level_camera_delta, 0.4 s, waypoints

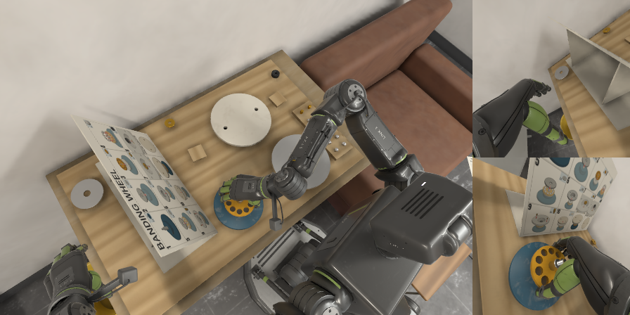R 77 841 227, 0 100 0, -98 0 18, 89, tips 16 -4 124, 22 101 125, 4 100 125, -13 96 121, -27 95 107. L -258 685 24, 1 100 1, 64 0 -77, 96, tips 15 12 123, 21 -106 124, 4 -106 125, -13 -107 122, -28 -104 102. Base. Camera 904, 7 91 41, 100 -8 0

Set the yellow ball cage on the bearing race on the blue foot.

R501499500500500500506t499495500i500502500m500504500r501504500l500504498 L500500500 B500500500
